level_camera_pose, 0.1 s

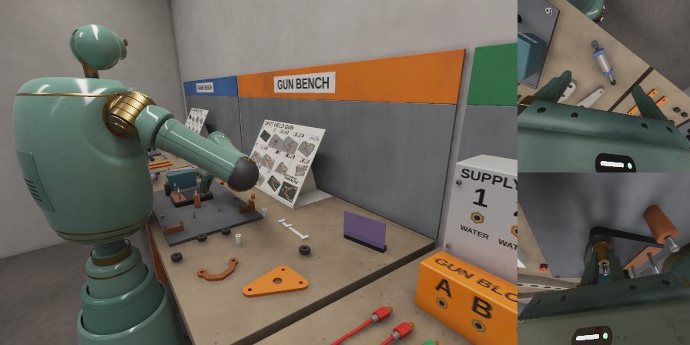R -237 385 1045, -40 88 25, -52 0 -85, 18. L -558 243 1304, 0 100 0, -75 0 66, 110. Base. Camera 1287, -2 30 95, 100 6 0
R441596511460588525448500415018 L360561576500600500425500566110 B500500500

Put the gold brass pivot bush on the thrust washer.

R441596511460588525448500415033 L361561576
